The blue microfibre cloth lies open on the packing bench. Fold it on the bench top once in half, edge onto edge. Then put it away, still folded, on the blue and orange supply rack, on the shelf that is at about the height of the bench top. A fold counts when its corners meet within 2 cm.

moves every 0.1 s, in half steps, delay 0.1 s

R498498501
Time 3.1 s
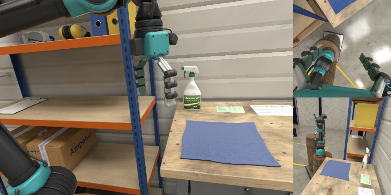C518 R499536358500600500551500414116

R505500513
R515506533
R528510558
R538514580
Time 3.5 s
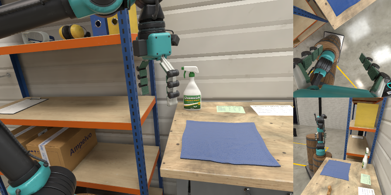C518 R501538363500600500550500414116

R544518593
R546520596
R546518596
R546518596
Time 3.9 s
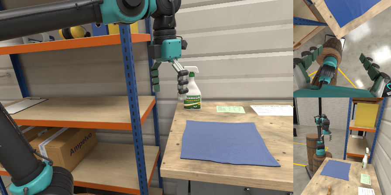C518 R511542383500600499551499414116

R547518595
R547518595
R546518593
R545518592
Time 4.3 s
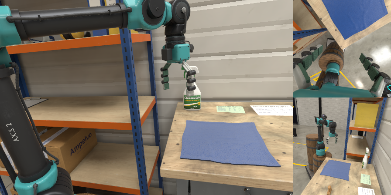C518 R522547405500600499551499414116

R539514581
R531510563
R518506538
hold
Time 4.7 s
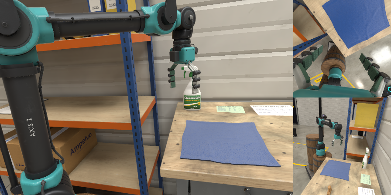C518 R529550419500600499551499414116

hold
hold
hold
hold
R497494499
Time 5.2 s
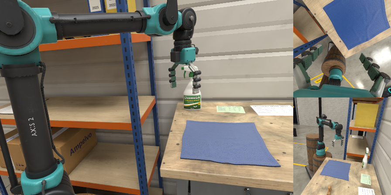C518 R529550419500600500551500414116

hold
hold
R498500501500500500492
R504514514
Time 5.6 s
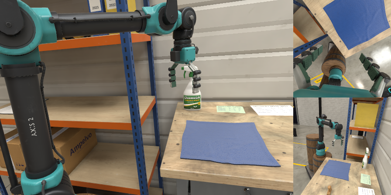C518 R529549419500600500551500414116

R511532533500500500477
R516550554
R518562566500500500463
R522568573
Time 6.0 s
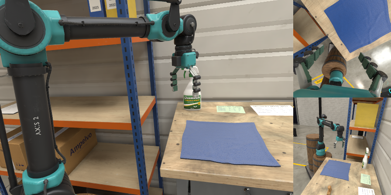C518 R532558428500600500550500414100

R523570575502500499469
R523570575
R522570573500500500482
R524570572
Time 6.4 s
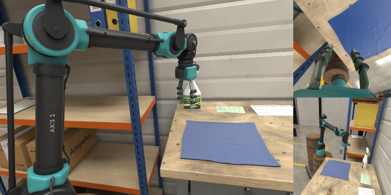C518 R537574444500600500550500414060

R524570572502500499479
R521564567
R517556555502500499491
R512544539
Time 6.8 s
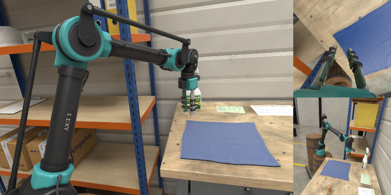C518 R541587457500600500550500414035

R506536526
R504532514
R501534506
R501534502
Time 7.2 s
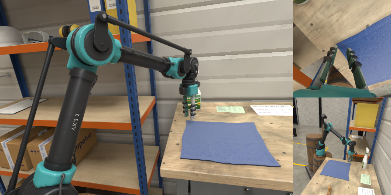C518 R544596464500600500550500414032

R498532501500500500497
R499518498
hold
hold
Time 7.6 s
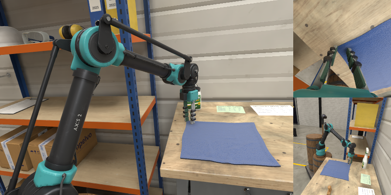C518 R544603464501600500550500414032

hold
hold
hold
R501502495501500502490
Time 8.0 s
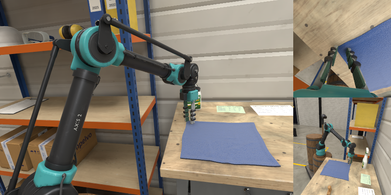C518 R544603464501600500550499414029

R503502489501500502490
R506502487500500500490
R504500488
R502500492500500500497
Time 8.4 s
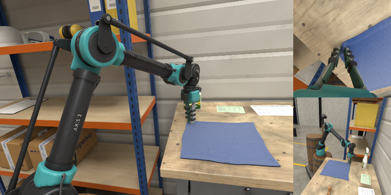C518 R545603463500600500550500414014

R501500495
hold
R499500498500502500494
R499500498500502500494
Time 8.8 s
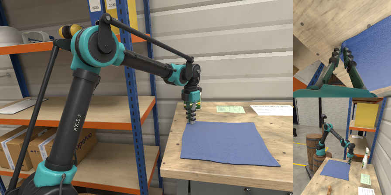C518 R545603462500600500550500414010

R499500498500500500500
hold
hold
hold
R499498498500500500490
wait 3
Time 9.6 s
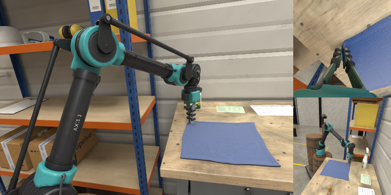C518 R545603462500600500550500413005

hold
hold
R499496498500502500500
R498482489500508500500
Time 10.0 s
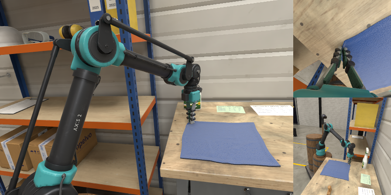C518 R545603462500600500550500413004

R498464480500516500500
R497442472502526499500
R497428464502532499500
R496424458500536500500
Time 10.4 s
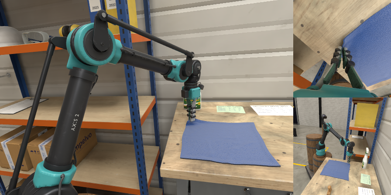C518 R545596458500600500540500408004

R496428454500536500500
R497438448500538500500
R496446442500538500500
R494454436500536500500
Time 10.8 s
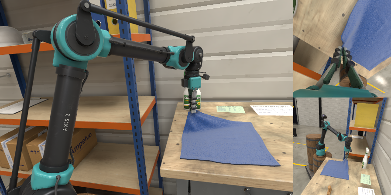C518 R545582449500600500514500401004

R495460433500536500500
R495466433498538501500
R492470432498538501500
R484476435499536498500
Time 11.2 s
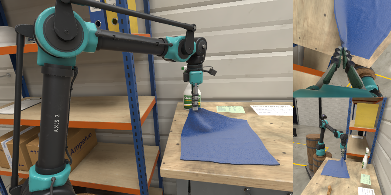C518 R544573435500600500487500401004

R479482438499536498500
R475494443498538501500
R472504445498538501500
R471514447500536500500
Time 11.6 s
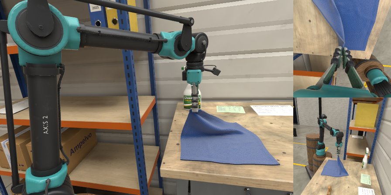C518 R540570422500600500461500408004

R469522448500536500500
R470534450498538501500
R471542452498538501500
R475548459500534500500
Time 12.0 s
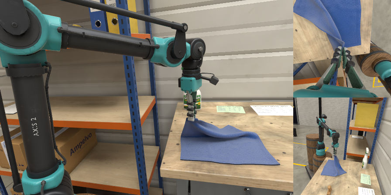C518 R533577409500600500434500425004

R478550464500532500500
R484544473498526501500
R486534480498520501500
R492518491
